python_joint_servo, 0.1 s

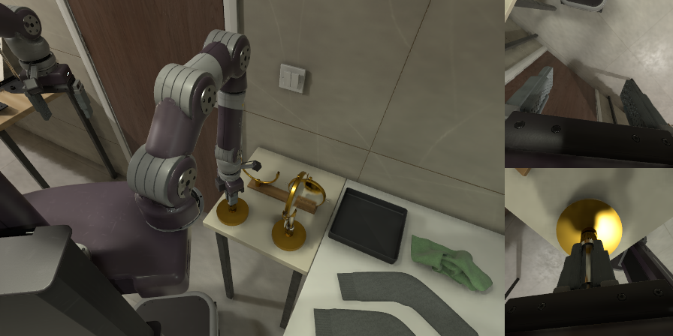R joints 30 45 32 117 -1 -13 -144, 273 -313 82, -1 1 -100, -91 -41 0, 15. L joints -19 -6 19 112 0 55 19, 338 92 419, 0 0 -100, 0 100 0, 94. Torso joints 839. Base. Camera -332 -322 891, 67 -7 -74, -10 -100 0
right.servo_j([0.529, 0.784, 0.553, 2.034, -0.015, -0.221, -2.509])
right.gripper.move(0.015)
left.servo_j([-0.333, -0.109, 0.325, 1.958, 0.001, 0.967, 0.333])
left.gripper.move(0.094)
torso.move(0.839)
base.move(0.000, 0.000, 0.000)

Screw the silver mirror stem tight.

right.servo_j([0.526, 0.786, 0.565, 2.021, 0.002, -0.222, -2.013])
right.gripper.move(0.000)
left.servo_j([-0.334, -0.108, 0.325, 1.957, 0.001, 0.967, 0.333])
